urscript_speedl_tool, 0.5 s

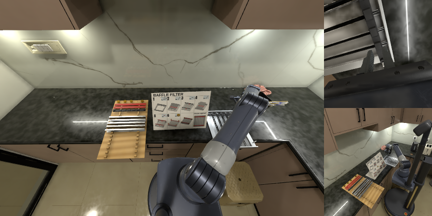R 598 715 536, 0 100 0, -2 0 100, 23. Base. Head 0 52. Camera 787, 0 78 62, 100 0 0

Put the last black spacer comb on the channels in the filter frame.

speedl(in_tool([0.000, -0.001, -0.016, 0.00, 0.00, 0.00]), a=5)
rq_move(202)
set_base([0.000, 0.000, 0.000])
set_head([0.00, 0.00])
